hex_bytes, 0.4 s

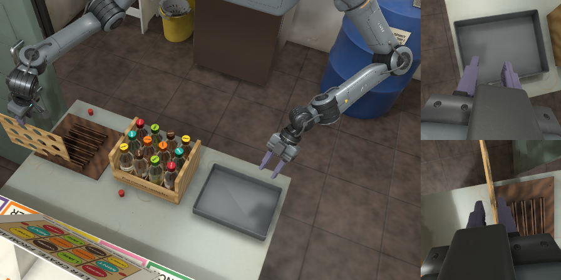R -570 1060 861, -32 94 13, 37 0 93, 24. L 263 1099 704, -40 81 -44, -74 0 67, 39. Base. Camera 2134, 5 80 60, 100 -6 0

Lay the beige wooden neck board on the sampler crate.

7C38028D0800800800BF280080080080080080094F800800800
